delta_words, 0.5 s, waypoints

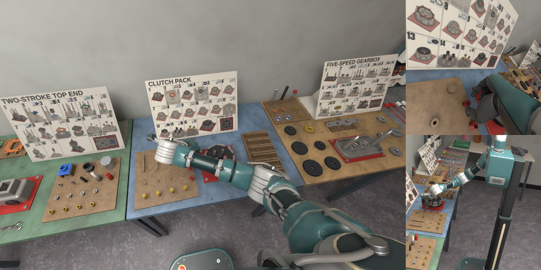R -71 674 396, -1 100 3, 57 -2 82, 15, tips 15 26 124, 15 67 125, 6 44 73, -10 40 66, -21 39 59. Base. Head -11 53. Camera 1527, 0 80 60, 100 0 0

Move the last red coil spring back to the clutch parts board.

R right 62 up 67 near 11 close 1t500501500i500500500m500499501r500500500l500500499 B500500500
